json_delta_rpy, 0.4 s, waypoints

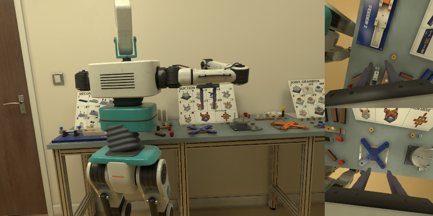R 369 -384 168, 0 0 -100, 23 -97 0, 60. L 353 72 105, 0 1 -100, 79 61 0, 44. Base. Camera -1052 -458 434, 95 24 -18, 24 -97 -5

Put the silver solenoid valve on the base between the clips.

{"right": {"position": {"x": 0.1, "y": 0.0, "z": 0.0}, "rotation": {"roll": 0.1, "pitch": 0.0, "yaw": 0.0}}, "left": {"position": {"x": 27.5, "y": -78.5, "z": -11.6}, "rotation": {"roll": -0.5, "pitch": -0.4, "yaw": -19.5}}}
